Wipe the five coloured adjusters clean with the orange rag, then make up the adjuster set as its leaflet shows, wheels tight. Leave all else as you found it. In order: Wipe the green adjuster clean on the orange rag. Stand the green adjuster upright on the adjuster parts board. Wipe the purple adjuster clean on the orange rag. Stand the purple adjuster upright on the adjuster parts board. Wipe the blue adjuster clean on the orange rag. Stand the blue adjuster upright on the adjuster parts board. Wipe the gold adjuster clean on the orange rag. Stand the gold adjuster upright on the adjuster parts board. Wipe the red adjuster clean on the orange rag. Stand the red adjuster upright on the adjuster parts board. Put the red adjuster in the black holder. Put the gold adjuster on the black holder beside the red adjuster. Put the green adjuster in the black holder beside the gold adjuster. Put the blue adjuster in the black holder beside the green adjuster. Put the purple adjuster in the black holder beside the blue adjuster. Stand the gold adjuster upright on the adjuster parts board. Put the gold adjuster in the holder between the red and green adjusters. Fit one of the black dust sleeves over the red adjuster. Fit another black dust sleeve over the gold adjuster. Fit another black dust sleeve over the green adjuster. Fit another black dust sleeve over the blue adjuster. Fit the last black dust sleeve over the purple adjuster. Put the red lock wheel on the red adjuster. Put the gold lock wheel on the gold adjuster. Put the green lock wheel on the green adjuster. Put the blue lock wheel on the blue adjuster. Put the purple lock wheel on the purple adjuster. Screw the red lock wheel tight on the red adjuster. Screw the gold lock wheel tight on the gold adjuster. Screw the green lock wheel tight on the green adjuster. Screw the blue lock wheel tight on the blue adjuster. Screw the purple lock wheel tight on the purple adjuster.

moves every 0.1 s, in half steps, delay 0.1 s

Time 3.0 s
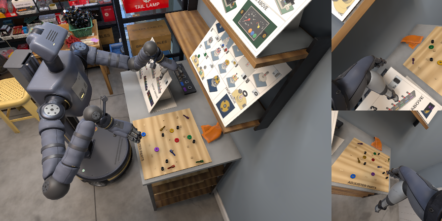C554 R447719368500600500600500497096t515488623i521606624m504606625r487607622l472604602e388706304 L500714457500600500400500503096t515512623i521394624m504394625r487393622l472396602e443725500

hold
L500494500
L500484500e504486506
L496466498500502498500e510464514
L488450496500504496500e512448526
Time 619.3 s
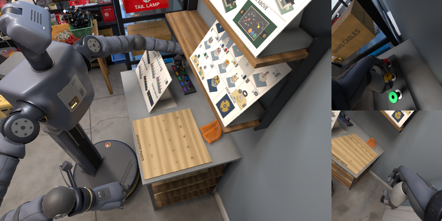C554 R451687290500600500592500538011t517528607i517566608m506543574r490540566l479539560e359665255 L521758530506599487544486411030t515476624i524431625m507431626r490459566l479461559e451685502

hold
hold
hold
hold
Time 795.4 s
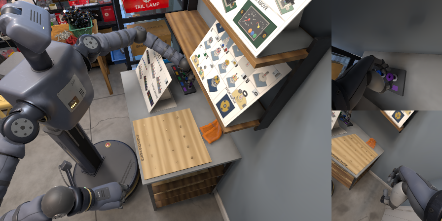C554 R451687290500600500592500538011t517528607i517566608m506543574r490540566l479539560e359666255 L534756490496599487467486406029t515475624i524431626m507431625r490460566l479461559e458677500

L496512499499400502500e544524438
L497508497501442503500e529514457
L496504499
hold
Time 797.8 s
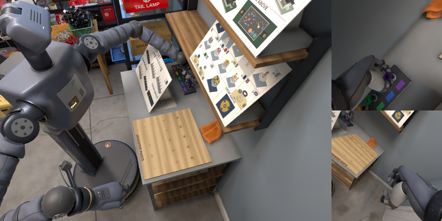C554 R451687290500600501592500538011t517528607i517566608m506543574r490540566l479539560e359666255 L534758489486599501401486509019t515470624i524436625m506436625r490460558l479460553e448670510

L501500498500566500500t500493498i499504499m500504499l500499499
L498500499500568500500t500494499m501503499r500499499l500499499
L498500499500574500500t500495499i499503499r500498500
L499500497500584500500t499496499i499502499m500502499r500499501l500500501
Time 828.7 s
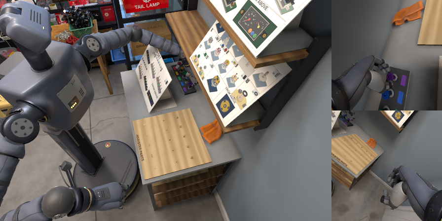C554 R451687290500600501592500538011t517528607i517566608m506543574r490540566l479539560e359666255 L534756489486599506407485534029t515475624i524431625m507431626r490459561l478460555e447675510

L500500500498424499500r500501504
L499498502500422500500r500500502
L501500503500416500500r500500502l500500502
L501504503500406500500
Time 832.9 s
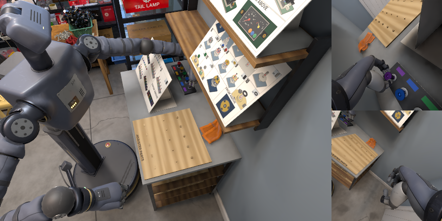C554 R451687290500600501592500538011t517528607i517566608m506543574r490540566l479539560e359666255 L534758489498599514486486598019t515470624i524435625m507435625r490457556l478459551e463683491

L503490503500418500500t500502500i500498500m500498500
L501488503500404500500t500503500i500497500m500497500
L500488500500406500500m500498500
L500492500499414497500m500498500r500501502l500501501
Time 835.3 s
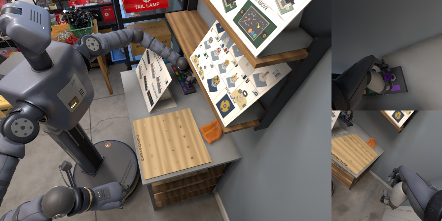C554 R451687290500600501592500538011t517528607i517566608m506543574r490540566l479539560e359666255 L534758489489599492419486443030t515476624i524431625m507431625r490460566l478461559e450675507

Le513476499
hold
Le507488498
hold
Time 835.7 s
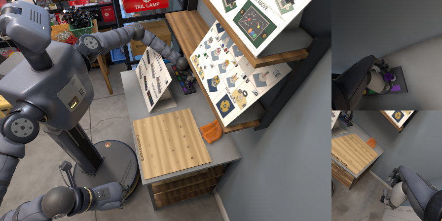C554 R451687290500600501592500538011t517528607i517566608m506543574r490540566l479539560e359666255 L534759489489599492419486443030t515476624i524431625m507431625r490460566l478461559e452672507

hold
hold
L499500502499456502500
L499498502499412502500
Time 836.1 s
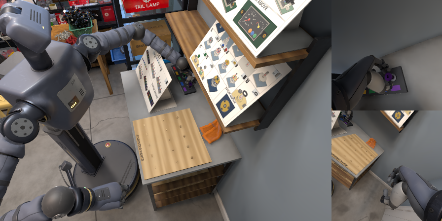C554 R451687290500600500592500539011t517528607i517566608m506543574r490540566l479539560e359665255 L534758490489599491426486434030t515476624i524431625m507431625r490460566l478461559e453672506

L498494499500392500500
L497490501502390501500e541522451
L497498501502390501500e547520443
L496506499502398501500
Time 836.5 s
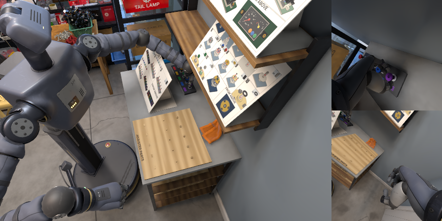C554 R451687290500600500592500538011t517528607i517566608m506543574r490540566l479539560e359666255 L534757490499599485495485401030t515476624i524431625m507431625r490460566l478461559e461677496

L497508497502436501500
L499502497500476500500
hold
hold
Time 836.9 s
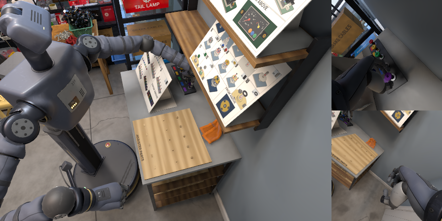C554 R451687290500600500592500538011t517528607i517566608m506543574r490540566l479539560e359666255 L534758490504599486523486404030t515476624i524431625m507431625r490460566l478461559e465679491

hold
hold
L500502500500504500500t500496500i500505500m500505500
L500502500500514500500
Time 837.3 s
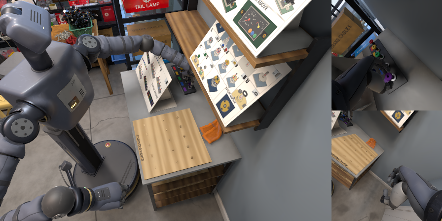C554 R451687290500600501592500539011t517528607i517566608m506543574r490540566l479539560e359666255 L534758490503599486522486403028t515475624i524432625m507432625r490460566l478461559e465679491

L502500501500552500500
L504498501500590500500t500501501i500501500m500501500
L502498501500610500500t501491498i499505499m499505498r500500499l500500499
L501500498500614500500t502480494i498509497m499510496r500500497l501500497e456470554
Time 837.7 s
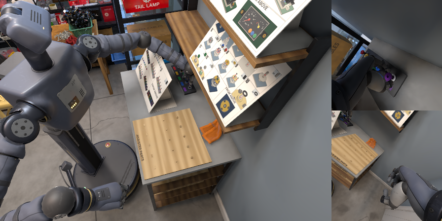C554 R451687290500600501592500539011t517528607i517566608m506543574r490540566l479539560e359666255 L534758490495599487468486406022t516473625i524436625m506435625r490460566l478461559e458676500

L503500497500614500500t501478493i498510497m499510496
L503500497498614499500t500483494i499508497m500508496r500500497
L501500498498604499500t500485496i499509498m500510497r500500497l501500498
L499498497498594499500t499487497i499507498m500509497l500500498e482476521
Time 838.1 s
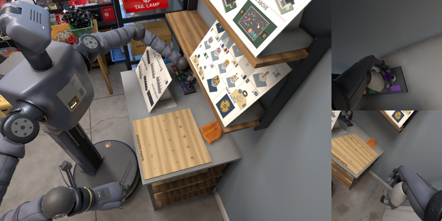C554 R451687290500600501592500539011t517528607i517566608m506543574r490540566l479539560e359666255 L535759489486599495410485459018t516470624i523438625m506436625r490460562l479461556e451671508

L499498497498582499500t499488497r500500497l500500498
L501498498499572497500t499489497i499505498m500507497r500500497l500500498
L501500498499568497500t498494498i500502499m501505498l500499498
L500498500498566499500t498495499i500501500m501504499r500499498l500499498
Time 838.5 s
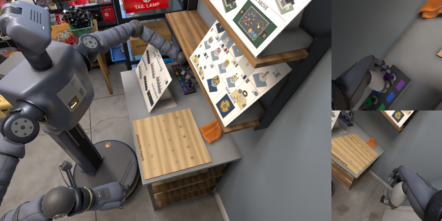C554 R451687290500600501592500538011t517528607i517566608m506543574r490540566l479539560e359666255 L534758489486599502402486514019t516471624i523438625m506436625r490460559l479460553e449669510

L500498500500564500500t498496499m500503499
L501500498500566500500t499495499m500504499r500498500l500499500
L499500497500570500500t499495499m500503499
L499500497500566500500t499496499i500501500
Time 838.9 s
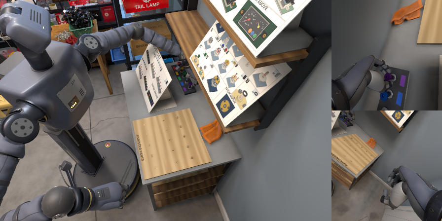C554 R451687290500600500592500538011t517528607i517566608m506543574r490540566l479539560e359666255 L534758489488599508420486558020t515472624i524438625m506436626r490458558l478459553e451673507

L498500499500558500500r499500501l500500501
L498500499500552500500t499497499
L498500499500550500500r500500502l501501502
L498500499500550500500t500497499
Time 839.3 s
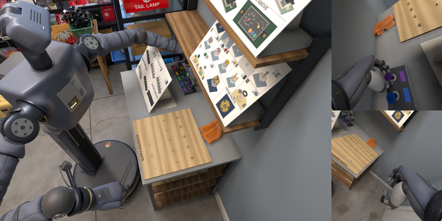C554 R451687290500600500592500538011t517528607i517566608m506543574r490540566l479539560e359666255 L534758489493599512448486585021t515473624i524438625m506436626r490459559l478459554e456677502

L498500499500552500500t500496499
L500500500500552500500
L500500500502550501500t500495499
L498500499502536501500t500494499m500504499
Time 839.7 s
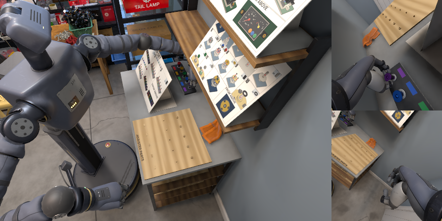C554 R451687290500600500592500538011t517528607i517566608m506543574r490540566l479539560e359666255 L534758489498599513483486598021t515473624i524438625m506436626r490458560l479460555e463680492

Lt500493498i499502499r500500499l500500499
L499498502t499495499i499501499m500503499r500500498
hold
Lm500504498r499500500
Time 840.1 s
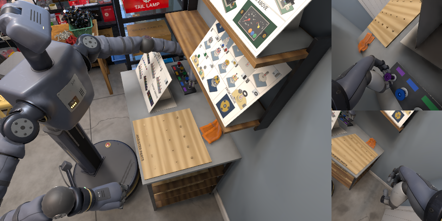C554 R451687290500600500592500539011t517528607i517566608m506543574r490540566l479539560e359666255 L534758489498599514490486598021t515472624i523437625m506436626r490458559l479460554e465680490

L500500500t500494499i500502500r499500500
L500500500500498500500t500496499m500503499
L500500500500494500500t500499500i500501500m500501500r501500500
L499500502500478500500t500501500i500499500m500499501
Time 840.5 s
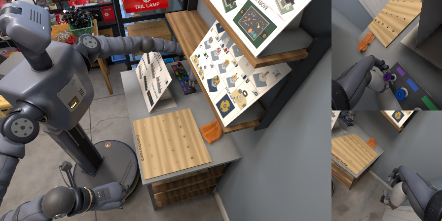C554 R451687290500600501592500538011t517528607i517566608m506543574r490540566l479539560e359666255 L534758489498599514488486598021t515473624i524438625m507436626r490459559l479460554e465680491

L501496503500444500500t500502500i500497500m500497500e456484561
L503490503500414500500t500503500i500496500m500496500
L501488503500404500500
L501488498499408497500t500501500i500497500m500497500r499500502l500500502
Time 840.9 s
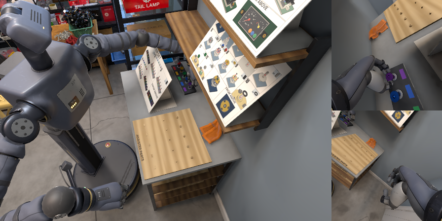C554 R451687290500600501592500539011t517528607i517566608m506543574r490540566l479539560e359666255 L534757490490599512440485578028t515476624i524434625m507432626r491459559l479460554e454675504

L501492498499418497500i500498500r499500503l500501504
L501496498498426499500i500498500r499500503
L502500501498430499500e493472514
L502500501500432500500i500499500r500500502l500500502
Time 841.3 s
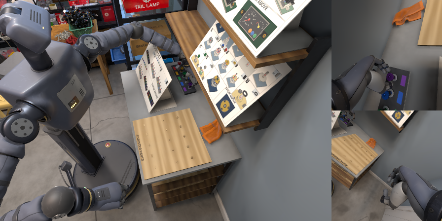C554 R451687290500600501592500539011t517528607i517566608m506543574r490540566l479539560e359666255 L534756489487599505407486534030t515476624i524432625m507430626r490459563l478461558e449669510

L499500502500432500500r500500502
L499500502500432500500r500500502
L501500503500424500500
L501500503500414500500r500501501e508518490
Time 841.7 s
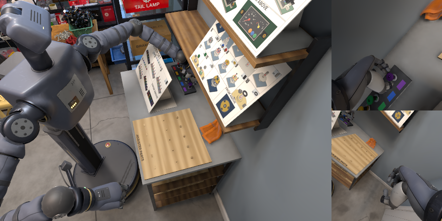C554 R451687290500600500592500538011t517528607i517566608m506543574r490540566l479539560e359666255 L534756489486599498402485484030t515476624i524431625m507430626r490459565l478461559e449668510

L499500502500406500500
L499500504500398500500r500501501
L499502502502394501500
L499506502502392501500
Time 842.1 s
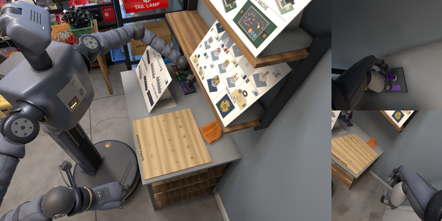C554 R451687290500600500592500539011t517528607i517566608m506543574r490540566l479539560e359666255 L534756490491599489437486423030t515476624i524431625m507430626r490460566l478461559e454673505

L497510501500392500500
L496512500499392502500e548530439
L496510499501414503500e539520446
L499506497501456503500
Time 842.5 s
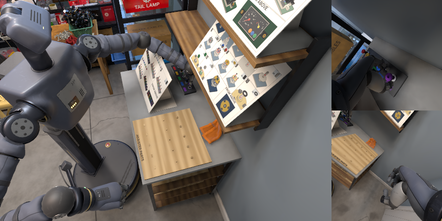C554 R451687290500600500592500538011t517528607i517566608m506543574r490540566l479539560e359666255 L534758490501599486504486401030t515476624i524431625m507430626r490460566l478461559e462679494

L498502499
hold
hold
hold
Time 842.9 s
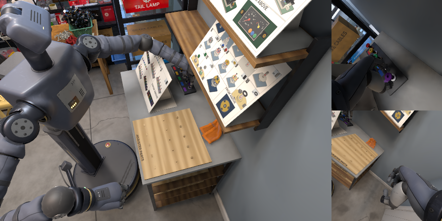C554 R451687290500600500592500538011t517528607i517566608m506543574r490540566l479539560e359666255 L534758490501599486510486401030t515476624i524431625m507430626r490460566l478461559e463679493

hold
Lm500501499
hold
hold
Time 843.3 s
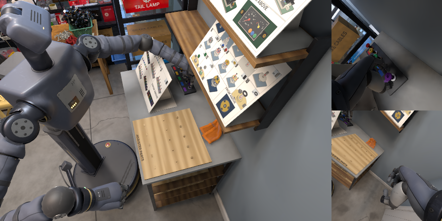C554 R451687290500600501592500539011t517528607i517566608m506543574r490540566l479539560e359666255 L534758490501599486510486401029t515476624i524431625m507431625r490460566l478461559e463679493

L498500499500504500500t500495500i500504500m500504500
L498500499500512500500
L500500500500532500500i500504500m500504500
L503500499498552499500t501494498
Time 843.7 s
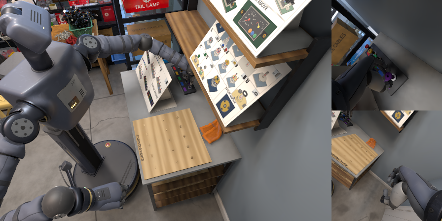C554 R451687290500600501592500539011t517528607i517566608m506543574r490540566l479539560e359666255 L534759490499599486499486401023t515472624i524434625m507435625r490460566l478461559e462679495

L502500501498564499500t502482494i499508497m499507497r500499498l501500498
L500500500501566498500t503471489i498514495m499513494r500500497
L500500500501566498500t502474490l501499497
L503498499500566500500i498514496r500500497
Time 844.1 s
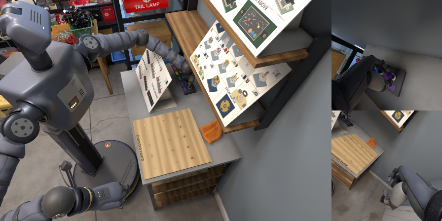C554 R451687290500600501592500539011t517528607i517566608m506543574r490540566l479539560e359666255 L534759490493599488453486413018t516468623i524435625m506436624r490460563l479460557e456676502

L503498499500566500500t501476491r500500497l501500498
L501498498498564499500t501478492i498513496m500511496l500500498
L501498498498564499500t500480493i498511496m500510496r500500497l500500498e482480521
L501500498500566500500t500482494i498510497m500509497l500500498
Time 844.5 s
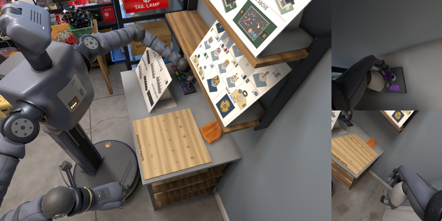C554 R451687290500600501592500539011t517528607i517566608m506543574r490540566l479539560e359666255 L534759489488599492418486444018t516469624i524436625m506436624r490460560l479460554e451672507

L501500496500566500500t499483494i498509497m500508497r500499497l500499498
L501498498498566499500t499484495i499508498m501507497l500499498
L501500498498566499500t498485496r500499498
L501500496500566500500m501506498r500499498l500499499
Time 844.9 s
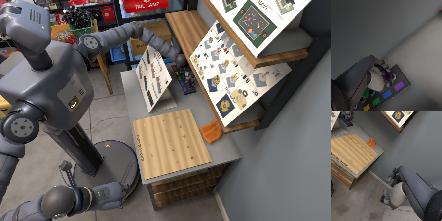C554 R451687290500600500592500539011t517528607i517566608m506543574r490540566l479539560e359666255 L534759490486599498402486489018t517470624i524436625m506437624r490459557l478459552e449670510

L500500496500566500500t497485495i499508498l500499499
L500500496500568500500i499507498m500505499r500499499
L500500494500568500500t496486495m500504498r499498499
L499500497500566500500t496487496i499505499
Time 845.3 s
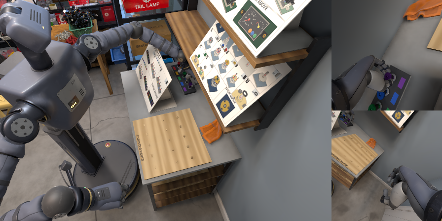C554 R451687290500600501592500538011t517528607i517566608m506543574r490540566l479539560e359666255 L534759489487599505408486536018t517470624i524438624m506435625r490458556l478458551e449671509

L499500502500566500500i499502499m500507497
L501500503500568500500t495487496m500508497
L499500502500568500500t496490496i500501499
L498502499500568500500t495489496i500502500m500509497e534518466
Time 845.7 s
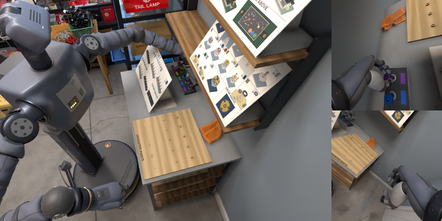C554 R451687290500600500592500538011t517528607i517566608m506543574r490540566l479539560e359666255 L534758489491599511435486575015t517467623i523441623m506435625r489457556l478458551e453676505

L499502502500566500500t495488496i500502500m500509497
L501500503499560502500t495487496i500502500m500509497
L501500503499526502500t494488496
L504502501502492501500t493491497m500507497
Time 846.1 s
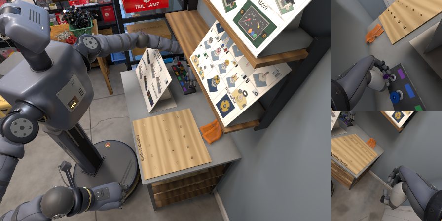C554 R451687290500600501592500539011t517528607i517566608m506543574r490540566l479539560e359666255 L533758489495599512466487593010t518465623i523443623m507437624r489457556l478458551e459679498

L506502502502484501500t492493497i500499500m500506498
Lt492495498i500498500m500505498
Lt493496498i500497500m499504498
Li500498501m499504499
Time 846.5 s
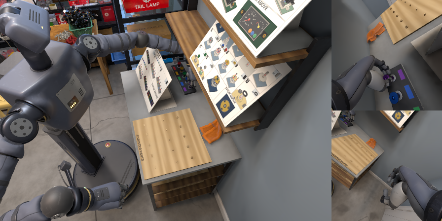C554 R451687290500600501592500539011t517528607i517566608m506543574r490540566l479539560e359666255 L533758488494599512460486591013t517467623i523441623m507437624r489457556l478458551e458679499

Lt495496499m500503499
Lt498498500i500501500m500501500
Lt501500500i500501499m501499500
L503502503t500501500i500499499m500498500
Lt498503500i500496500m500496500
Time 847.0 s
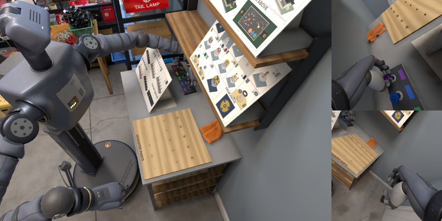C554 R451687290500600501592500538011t517528607i517566608m506543574r490540566l479539560e359666255 L534758489495599512460487590015t520469624i523441623m507435624r489457556l478458551e458679499

hold
Lm500498500
hold
Lt498500499
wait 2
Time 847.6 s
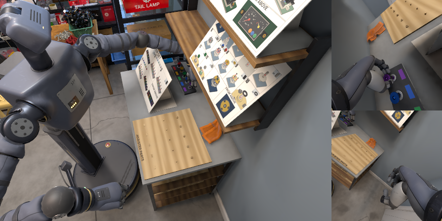C554 R451687290500600500592500538011t517528607i517566608m506543574r490540566l479539560e359666255 L534759489494599513460486590022t517472623i523437623m507432624r489457556l478458551e458679499

hold
hold
Lt499499500
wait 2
L500492500t499499500
L500482500
L500474500
L500472500500498500500t500501500i500499500r500501501l500501501
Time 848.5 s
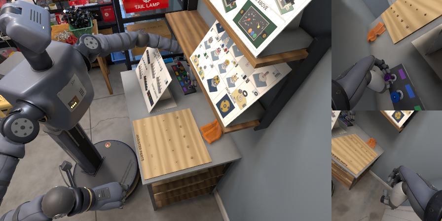C554 R451687290500600500592500539011t517528607i517566608m506543574r490540566l479539560e359666255 L534756489494599513460486590021t516471623i523437623m507432624r489457556l478458551e457677501

L502478501500482500500t500503501i501497501m500499500l500500503
L502486501498462499500t499504501i501495501r500502506l500501504
L501494503498446499500i501496502m499499501r500501504l501502506
L500498504498436499500i500497501m499499501r500501507
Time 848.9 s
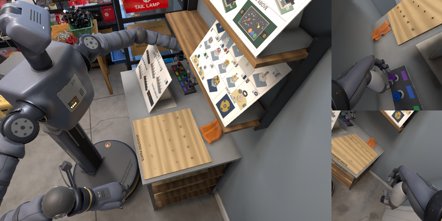C554 R451687290500600501592500539011t517528607i517566608m506543574r490540566l479539560e359666255 L534752489492599511443486581026t516474624i524433624m507432624r490459559l478459554e452674506

L501498503499430497500l501500502
L499500502499428497500t499501500i500499500r500501504l500500502e478466526
L500500500497432497500r500500502
L502500501497434497500r500500501l501501502
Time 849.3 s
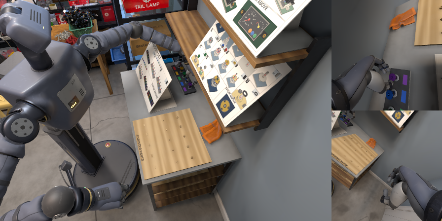C554 R451687290500600500592500539011t517528607i517566608m506543574r490540566l479539560e359666255 L534752489489599506411488544029t515475624i524431625m506431625r490460565l478460558e448668511

L502500501499434497500
L501500503501434498500
L501500503501434498500
L501498503499430497500
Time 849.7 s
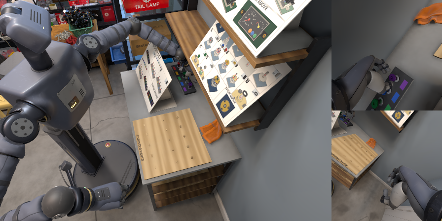C554 R451687290500600500592500538011t517528607i517566608m506543574r490540566l479539560e359666255 L535752490490599500401490498029t515475624i524431625m506431625r490459566l479461560e447666512

L502498501501436498500
L502500501501446498500
L502500501501464498500
L500500500501484498500
